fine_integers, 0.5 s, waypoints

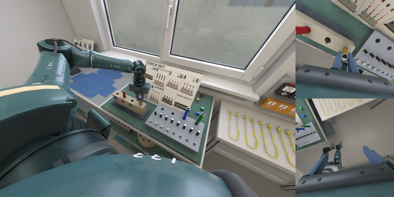R 380 -336 499, 0 0 -100, 0 -100 0, 110. L 416 360 151, -2 0 -100, 38 -93 -1, 18. Base. Head 38 44. Camera 94 50 588, 57 44 -70, 61 -79 0
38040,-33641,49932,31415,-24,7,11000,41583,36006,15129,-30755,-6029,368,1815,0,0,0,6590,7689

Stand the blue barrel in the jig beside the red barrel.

38041,-33637,49934,31414,-23,7,11000,41579,36015,15174,-30751,-6029,379,3615,-51,16,4,6567,7684
